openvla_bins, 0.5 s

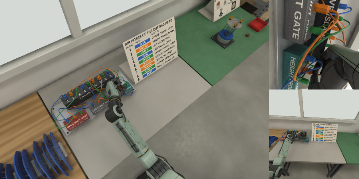R -77 -32 994, 54 -40 74, -77 -59 24, 0, tips 22 45 129, 25 66 131, 8 52 88, -13 49 78. Base. Camera 948, 7 -47 -88

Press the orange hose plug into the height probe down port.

124 127 114 128 128 128 69 128 111 129 126 146 128 128 128 129 128 128 129 128 128 128
